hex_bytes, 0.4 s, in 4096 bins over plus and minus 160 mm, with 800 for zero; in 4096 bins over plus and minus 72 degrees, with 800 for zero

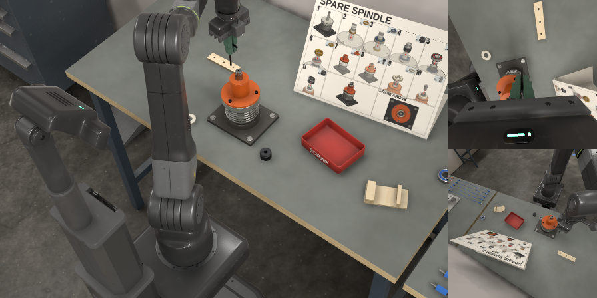R -78 1140 1264, -3 100 3, 74 0 67, 4. Base. Camera 1349, -7 78 62, 100 9 0

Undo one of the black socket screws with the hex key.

6436DF8467ED7D09FEFF8800800800
